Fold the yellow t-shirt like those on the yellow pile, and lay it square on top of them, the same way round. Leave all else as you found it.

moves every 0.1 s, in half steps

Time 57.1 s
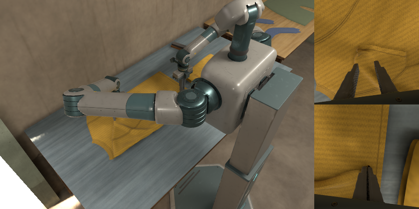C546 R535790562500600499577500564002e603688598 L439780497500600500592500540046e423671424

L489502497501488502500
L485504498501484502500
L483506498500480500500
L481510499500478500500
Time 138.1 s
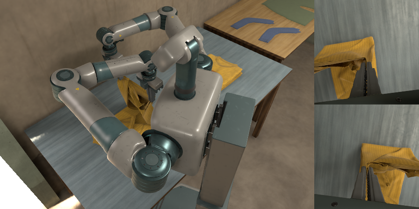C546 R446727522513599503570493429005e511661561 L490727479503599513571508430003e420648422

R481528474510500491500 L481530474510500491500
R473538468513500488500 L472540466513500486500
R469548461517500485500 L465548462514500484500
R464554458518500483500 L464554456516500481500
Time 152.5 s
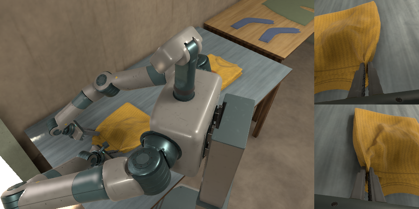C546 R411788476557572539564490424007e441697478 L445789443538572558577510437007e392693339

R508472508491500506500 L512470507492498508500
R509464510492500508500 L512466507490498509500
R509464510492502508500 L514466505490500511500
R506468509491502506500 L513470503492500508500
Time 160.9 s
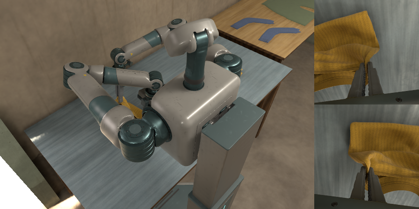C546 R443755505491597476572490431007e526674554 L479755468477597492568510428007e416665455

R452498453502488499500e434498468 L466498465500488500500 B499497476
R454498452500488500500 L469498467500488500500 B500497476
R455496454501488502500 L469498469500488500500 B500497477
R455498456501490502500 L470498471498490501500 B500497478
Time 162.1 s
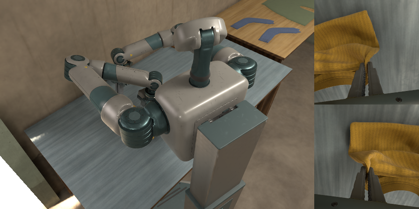C546 R443755505491597477572490431007e529675544 L479755468476597492568511428007e414666468

R471498468500492500500 L480498480500492500500 B500498485
R474500474500494500500 L481498482 B499498487
R477498475500494500500 L485498481500494500500 B500498488
R479496476501494502500 L487498483 B500499489
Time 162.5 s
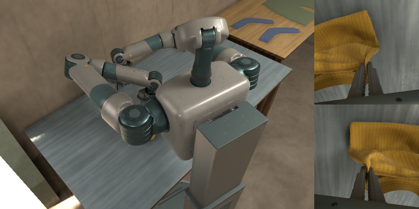C546 R442755505491597476572490431007e530676541 L479755468477597492568511428007e414666470

R482496478501494502500 L488498487500494500500 B500499490
R483498482 L489498488 B499499491
R485498483500496500500 L491498488500496500500 B500499493
R491498488 L495498489 B500499494
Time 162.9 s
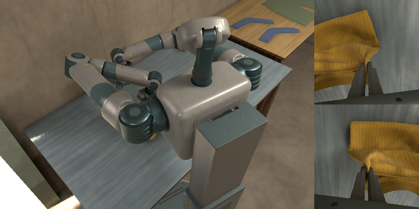C546 R442755504491597476572490431007e530676539 L479755468477597492568511428007e414666472

R493498489 L496498493500498500500 B500499496
R496498493500498500500 L498498494 B500500497
R498498494 L499498496
hold
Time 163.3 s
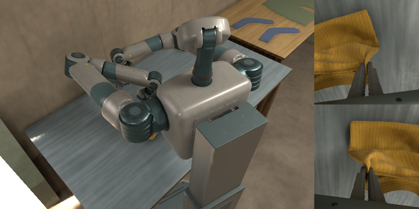C546 R442755504491597476572490431007e530676539 L478755468477597492568510428007e413666473

hold
R502498499
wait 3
R506498500497500503500 L506498500497500503500
R511496501493500506500 L511496501493500506500
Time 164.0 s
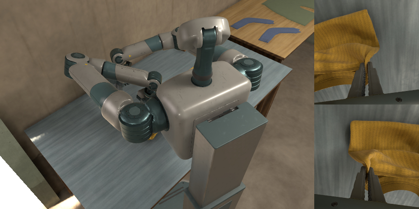C546 R442755504491597476572490431007e530676539 L478755468477597492568510428007e414666473

R516496506488500511500 L520496505488500511500
R521496509486498516500 L527496507486500516500
R528496511482498519500 L532496510482500519500
R530496511480498520500 L534496512480500520500
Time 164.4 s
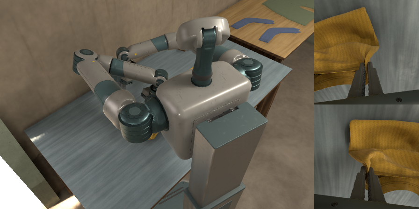C546 R445754506483593468573490433007e539680543 L482754469469594484568510427007e423666480

R532496510478500520500 L534496512478498520500
R529496509479500522500 L534498510479498522500
R529496509479500522500 L531500508479500522500
R529496509479498522500 L531500508479500522500
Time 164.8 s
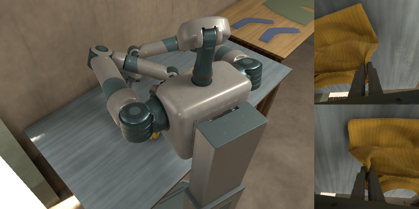C546 R450754508472586457575491434007e553688547 L487754471457586472567509426007e437668487

R530498511479500522500 L531500508478500520500e585502533
R527502509478500520500 L531500506478500520500e589490532
R527504507480500520500 L529500507480500520500e584490528
R524502506482500517500 L526500506484500517500
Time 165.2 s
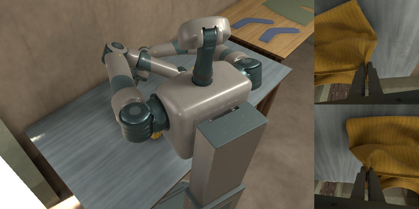C546 R455754510462576447576492435007e565696548 L493755473447575461566508425007e452667493

R519500503485500514500 L520498505487500514500
R513500503488500511500 L513498501490500511500
R506500498 L506500498
R501500498497500503500
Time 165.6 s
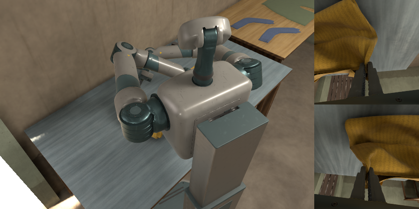C546 R458755511457568441576493436007e572702547 L496755474442568456566507425007e460669495

R501498496
hold
hold
R499498498 L501498498
hold
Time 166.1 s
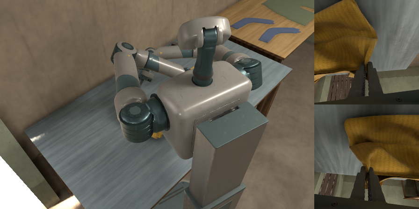C546 R458755511456568441576493436007e572702547 L496755474442568456566507425007e460670495

L501498498
L501498498
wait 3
B501498500
B502491500
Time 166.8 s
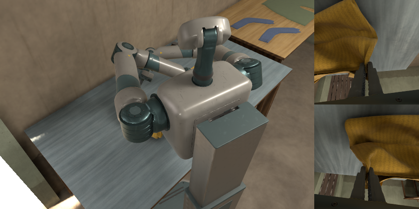C546 R458755511457568441576493436007e572702547 L496755474442568456566507425007e461670495

B504482500
B506472501
B508463501
L507498502499500502500 B510455500
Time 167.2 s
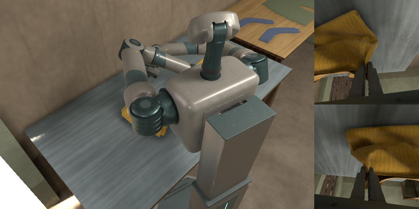C546 R468755520457568441576493436007e580702555 L506755483442568456566507425007e469670503

L504498501 B512449500
B514443501
B514438501
B515435501
